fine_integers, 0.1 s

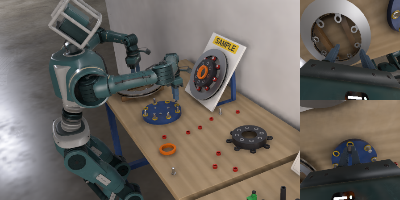R 478 -55 74, 0 0 -100, 9 -100 0, 11. L 350 213 127, 1 0 -100, -55 -84 0, 62. Base. Camera -75 -1711 968, 22 86 -45, 94 -30 -13
47815,-5538,7445,31344,1489,50,1081,35025,21331,12678,-30095,8950,-106,6227,0,0,0

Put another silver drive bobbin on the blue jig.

47815,-5538,5645,31347,1484,50,701,35025,21338,12661,-30094,8953,-109,6227,-22,-7,0
